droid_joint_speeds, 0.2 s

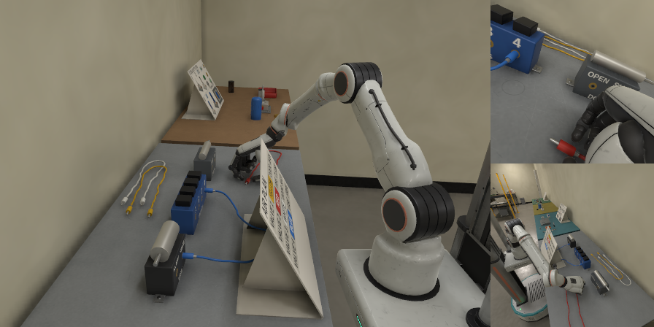R joints 73 45 79 31 61 -98, 393 -586 860, 4 17 -98, 96 -28 -1, 13, tips 24 42 154, 25 91 157, 9 61 105, -14 57 94, -30 56 85. Torso joints 501. Base. Camera 479 699 1509, -5 -91 -41, -100 4 3

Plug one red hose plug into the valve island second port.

[0.00, 0.01, 0.01, 0.02, -0.02, -0.02, 0.90, 0.000, 0.000, 0.000, 0.000, 0.000, 0.000, 0.000, 0.000, 0.000, 0.000, 0.000, 0.000, 0.000, 0.000, 0.000, 0.000, 0.000, 0.000, 0.00]
